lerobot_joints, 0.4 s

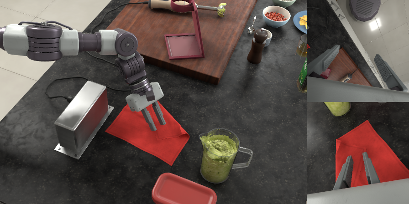R joints 99 38 -124 45 -67 -15 -10, 652 -598 20, 21 -61 -76, -95 -32 0, 28. L joints 159 -4 -134 87 -40 70 -173, 446 -13 317, 0 0 -100, 0 100 0, 104. Torso joints 689. Camera 325 -1323 1025, 26 62 -74, 93 -36 2
{"right_j1.pos": 98.7, "right_j2.pos": 37.8, "right_j3.pos": -123.9, "right_j4.pos": 44.9, "right_j5.pos": -66.8, "right_j6.pos": -14.9, "right_j7.pos": -9.6, "right_grip.pos": 27, "left_j1.pos": 158.8, "left_j2.pos": -4.3, "left_j3.pos": -133.7, "left_j4.pos": 87.4, "left_j5.pos": -39.5, "left_j6.pos": 70.3, "left_j7.pos": -172.6, "left_grip.pos": 100, "t1.pos": 689.1}

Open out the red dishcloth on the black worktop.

{"right_j1.pos": 96.4, "right_j2.pos": 36.2, "right_j3.pos": -123.7, "right_j4.pos": 41.5, "right_j5.pos": -66.0, "right_j6.pos": -14.1, "right_j7.pos": -9.4, "right_grip.pos": 12, "left_j1.pos": 158.8, "left_j2.pos": -4.3, "left_j3.pos": -133.7, "left_j4.pos": 87.4, "left_j5.pos": -39.5, "left_j6.pos": 70.3, "left_j7.pos": -172.6, "left_grip.pos": 100, "t1.pos": 689.1}
